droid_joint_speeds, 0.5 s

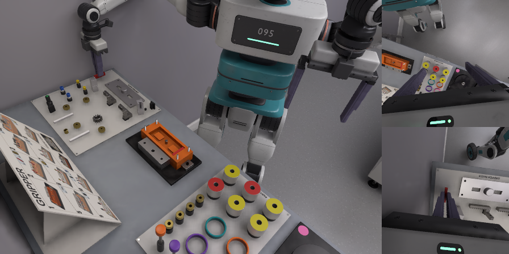R joints 86 128 -99 103 89 -77 6, 133 -639 895, 0 0 -100, 51 86 0, 8. L joints 134 37 -107 99 -54 96 -121, 407 167 1174, 0 0 -100, 0 100 0, 128. Torso joints 386. Base. Camera 1012 -13 1613, -69 -15 -71, -29 95 8

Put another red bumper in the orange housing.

[-0.07, -0.04, 0.43, 0.38, 0.11, -0.33, 0.42, 1.00, 0.00, -0.01, 0.00, -0.01, 0.00, 0.01, 0.00, 0.00, -0.003, 0.000, 0.000, 0.000]
